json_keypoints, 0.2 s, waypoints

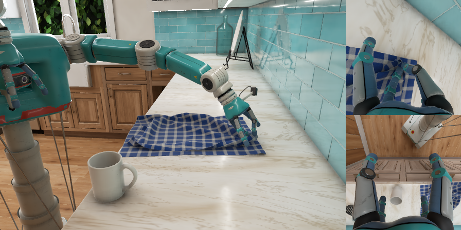R 419 1 233, 0 0 -100, 0 100 0, 126, tips 0 -73 123, 72 0 123, 0 72 123, -72 0 123. L 681 609 45, 55 28 -78, 72 32 62, 0, tips 0 3 123, 75 0 122, 0 -7 125, -75 0 122. Camera 1141 -23 401, -77 53 -36, 58 81 -3
{"right": {"points": [419.0, 0.9, 352.6, 418.8, -72.1, 232.6, 418.7, 74.0, 232.6], "thumb": [0.0, -72.5, 123.2], "index": [72.4, 0.0, 123.3], "middle": [0.0, 72.4, 123.3], "ring": [-72.4, 0.0, 123.3]}, "left": {"points": [614.9, 574.9, 138.6, 688.6, 611.8, 50.8, 674.3, 605.5, 38.4], "thumb": [0.0, 2.8, 123.4], "index": [75.4, 0.0, 121.7], "middle": [0.0, -6.9, 124.6], "ring": [-75.4, 0.0, 122.1]}}

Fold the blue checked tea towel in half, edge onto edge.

{"right": {"points": [418.7, 0.8, 352.8, 418.6, -72.3, 232.8, 418.5, 73.8, 232.8]}, "left": {"points": [615.5, 577.3, 137.3, 689.9, 614.8, 50.4, 675.7, 608.5, 37.8], "thumb": [0.0, -21.5, 104.2], "index": [75.6, 0.0, 121.1], "middle": [0.0, 28.6, 94.5], "ring": [-75.4, 0.0, 122.2]}}
